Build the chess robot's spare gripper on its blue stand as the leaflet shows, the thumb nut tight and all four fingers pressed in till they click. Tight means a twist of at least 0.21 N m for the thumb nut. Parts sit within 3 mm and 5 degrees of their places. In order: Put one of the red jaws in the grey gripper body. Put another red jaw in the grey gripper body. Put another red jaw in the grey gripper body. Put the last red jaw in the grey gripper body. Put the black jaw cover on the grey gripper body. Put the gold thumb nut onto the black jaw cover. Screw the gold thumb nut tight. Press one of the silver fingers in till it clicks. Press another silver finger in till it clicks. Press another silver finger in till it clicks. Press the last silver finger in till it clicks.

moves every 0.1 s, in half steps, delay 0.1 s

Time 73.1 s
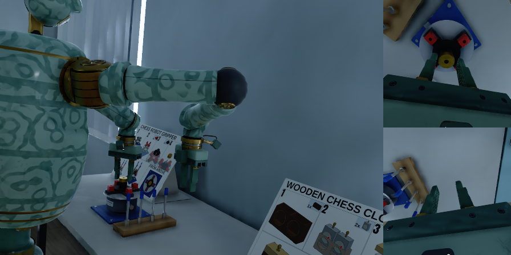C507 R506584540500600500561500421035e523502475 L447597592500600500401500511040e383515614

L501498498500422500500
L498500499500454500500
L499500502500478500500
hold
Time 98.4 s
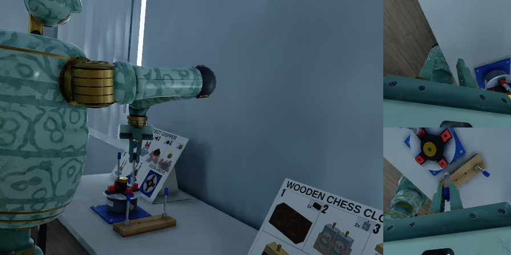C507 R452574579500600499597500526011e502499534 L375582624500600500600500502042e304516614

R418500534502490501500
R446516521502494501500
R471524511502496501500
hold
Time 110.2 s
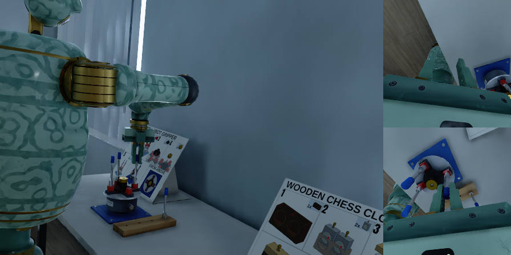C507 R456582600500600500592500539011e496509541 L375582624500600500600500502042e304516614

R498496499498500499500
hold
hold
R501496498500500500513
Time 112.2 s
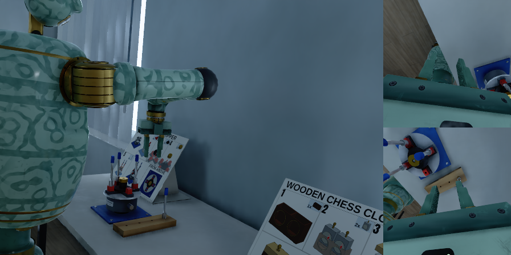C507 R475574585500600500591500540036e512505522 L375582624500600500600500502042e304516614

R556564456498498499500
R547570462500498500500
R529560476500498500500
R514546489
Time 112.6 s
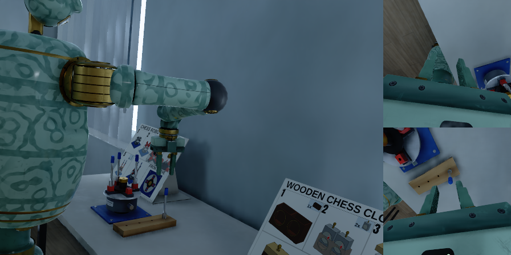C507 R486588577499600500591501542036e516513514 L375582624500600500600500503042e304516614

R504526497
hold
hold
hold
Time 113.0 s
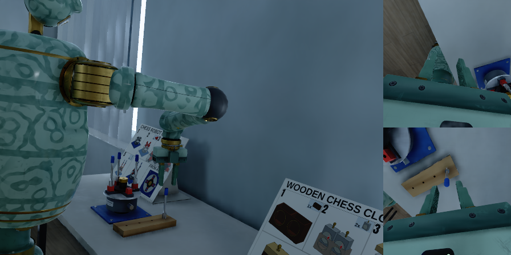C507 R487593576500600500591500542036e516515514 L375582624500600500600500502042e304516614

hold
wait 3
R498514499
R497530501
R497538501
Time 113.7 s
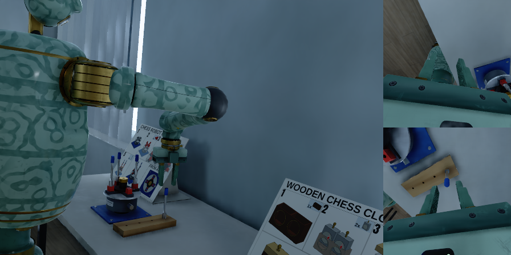C507 R487595576500600499591501542036e516517514 L375582624500600500600500502042e304516614

R500538500
R501534498
R501526498
R500514500
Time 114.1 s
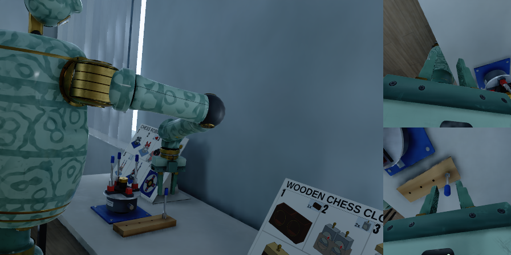C507 R487602577500600499591501542036e515521515 L375582624500600500600500502042e304516614

hold
R498500499
R499500497501500498464
hold
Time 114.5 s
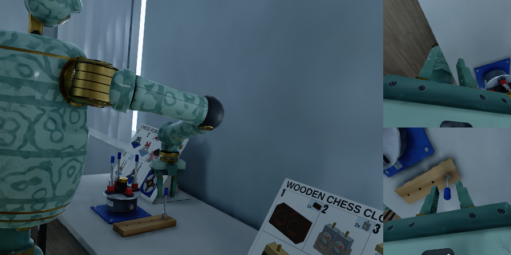C507 R487604577500600500591500542036e514522515 L375582624500600500600500502042e304516614

hold
R500498500
R500494500
R500480500
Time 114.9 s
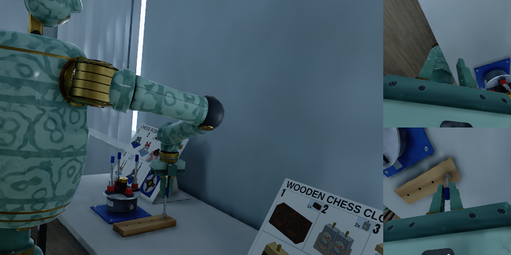C507 R487604577500600500591500542011e515521515 L375582624500600500600500503042e304516614

R497462501
R486440502500498500500
R471424506
R449420509
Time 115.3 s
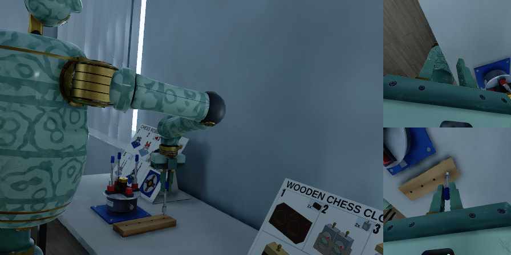C507 R485594577501600500590499543011e515515515 L375582624500600500600500503042e304516614

R431424514
R417432516499498502500
R411442516
R408458517
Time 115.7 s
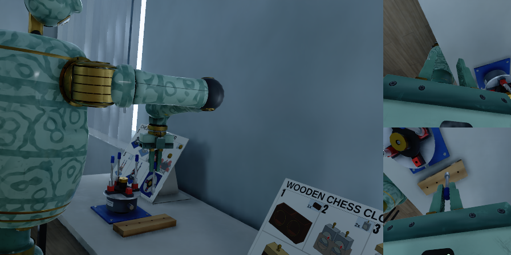C507 R470579580500600500590500544011e511506524 L375582624500600500600500503042e304516614

R413474516500498500500
R435496511
R462514506
R486514502
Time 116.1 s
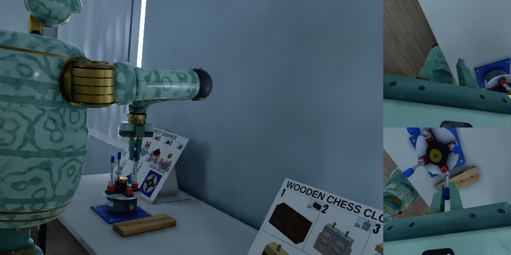C507 R454575583500600500589500545011e504504533 L375582624500600500600500502042e304516614

hold
hold
hold
R501500498
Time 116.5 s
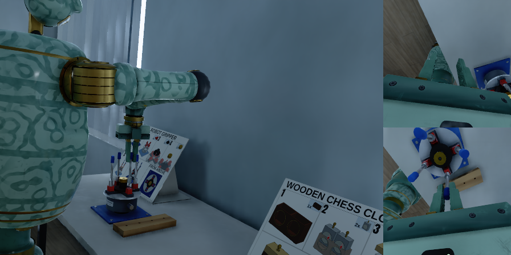C507 R453577583500600500589500545011e504505533 L375582624500600500600500502042e304516614

R502504496
R502506496
R501508498
R500510500
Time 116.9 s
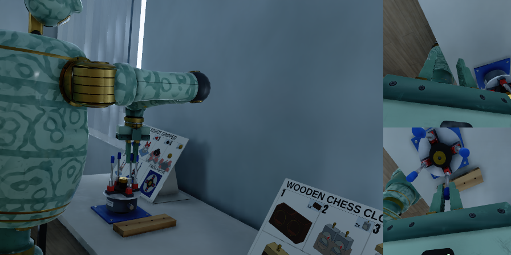C507 R453578583500600500589500545011e504505533 L375582624500600500600500503042e304516614

R500510500
R500510500
R498510499
R498510499
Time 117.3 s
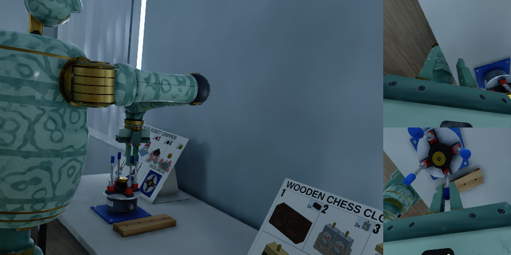C507 R453581583500600500589500545011e504507533 L375582624500600500600500503042e304516614

R500510500
R501510498
R501510498
R501514498
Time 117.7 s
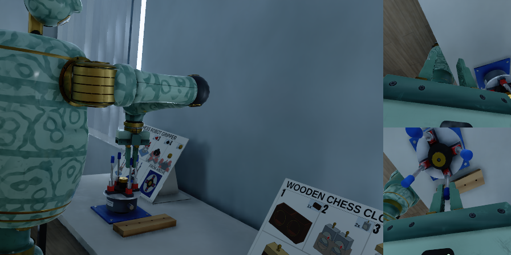C507 R453582583500600500589500545011e504508534 L375582624500600500600500502042e304516614

R501516498
hold
R501512498
R501508498
R501504498
R501500498
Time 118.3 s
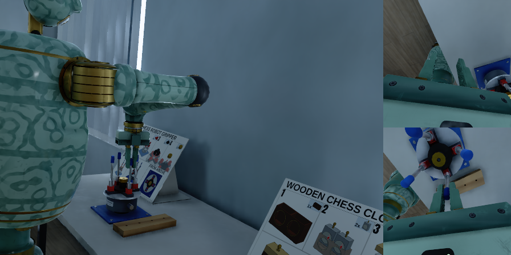C507 R453582583500600500589500545011e504508534 L375582624500600500600500502042e304516614

R499496497
R499494497
R500492500
hold
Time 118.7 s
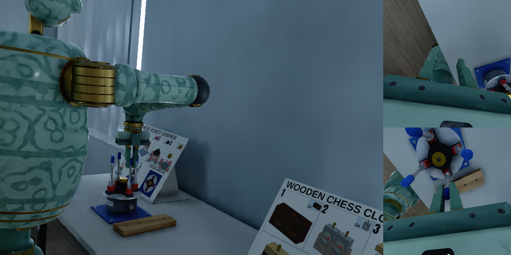C507 R453582583500600500589500545011e504508534 L375582624500600500600500502042e304516614

hold
R499494497500500500500
hold
R499498497
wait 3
R500498500500500500500
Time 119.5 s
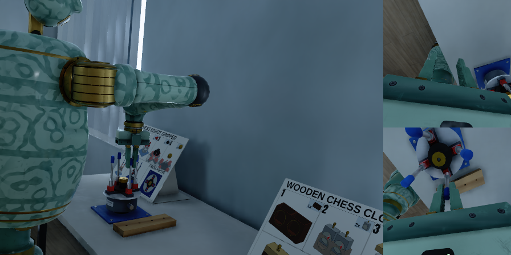C507 R453582583500600499590500545011e504508534 L375582624500600500600500503042e304516614

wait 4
R499500497500500500513
hold
hold
R500498500
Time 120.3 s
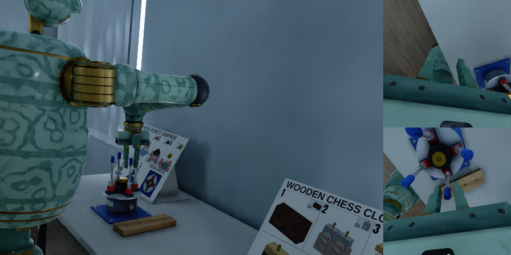C507 R453582583500600499589500545024e504508534 L375582624500600500600500502042e304516614

R500484500
R500454500
R511434492
R533430476
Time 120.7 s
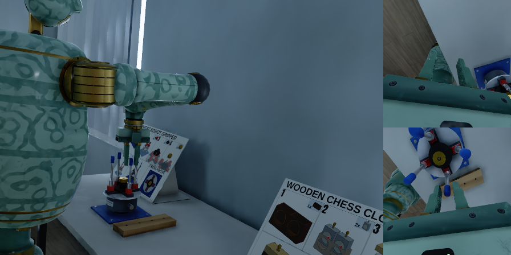C507 R453576583500600500589500545024e505502532 L375582624500600500600500502042e304516614

R559440459500500500536
R578454446
R588470440
R590484436
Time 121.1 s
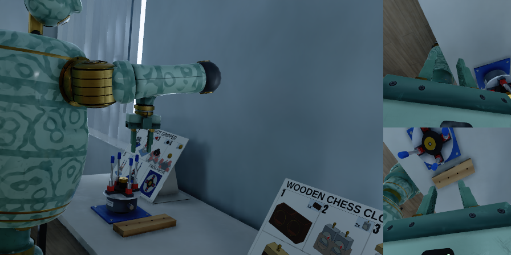C507 R467564574500600500590500545060e515496516 L375582624500600500600500502042e304516614

R582498443
R560514457
R537520473
R517512488
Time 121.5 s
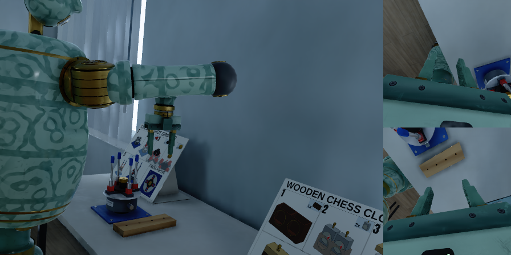C507 R482565563500600500589500545060e520499502 L375582624500600500600500503042e304516614

hold
hold
hold
hold
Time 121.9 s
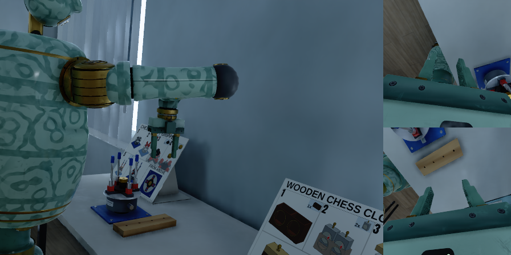C507 R483566563500600500589500545060e520499501 L375582624500600500600500503042e304516614

hold
hold
hold
hold
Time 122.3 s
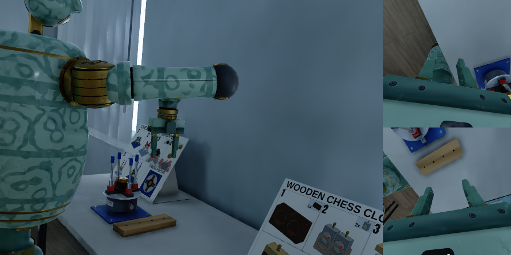C507 R483566563500600500589500545060e520499501 L375582624500600500600500502042e304516614

hold
hold
hold
hold
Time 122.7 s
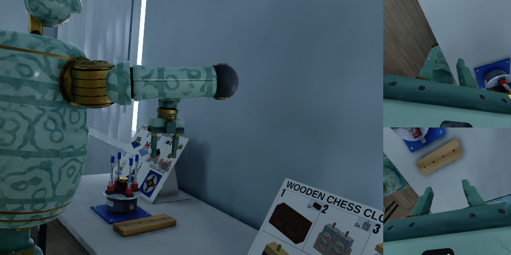C507 R483566563500600500589500545060e520499501 L375582624500600500600500502042e304516614

done
